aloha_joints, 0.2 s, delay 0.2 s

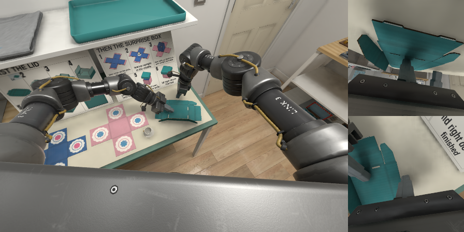R joints 81 -9 -111 36 -60 20 51, 632 11 29, 0 24 -97, 100 1 0, 0. L joints 66 30 -93 87 -37 8 51, 526 43 23, 1 -72 -70, 100 1 1, 0. Torso joints 754. Base. Head 3 59. Camera 116 4 635, 52 3 -85, 6 -100 0
[1.152, 0.520, -1.623, 1.523, -0.641, 0.143, 0.896, 0.00, 1.421, -0.153, -1.945, 0.627, -1.053, 0.353, 0.886, 0.00, 0.754, 0.000, 0.000, 0.000, 0.060, 1.024]

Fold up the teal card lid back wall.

[1.148, 0.511, -1.632, 1.507, -0.647, 0.141, 0.893, 0.00, 1.405, -0.151, -1.945, 0.629, -1.043, 0.341, 0.885, 0.00, 0.754, 0.000, 0.000, 0.000, 0.058, 1.024]
